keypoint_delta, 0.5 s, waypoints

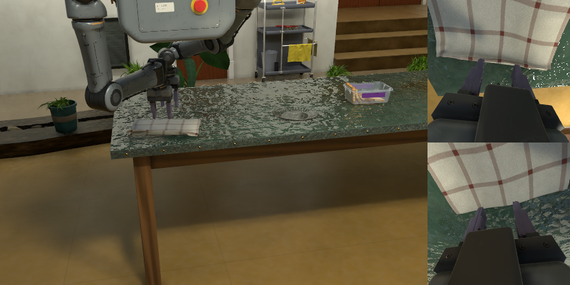R -214 591 1853, 0 100 -3, -99 0 10, 52. L -229 590 1696, 1 99 13, 99 0 -10, 52. Base. Camera 679, -1 39 92, 100 3 0

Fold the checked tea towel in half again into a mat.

R487568489500501502499500496 L496569508498500501497499495 B500500500
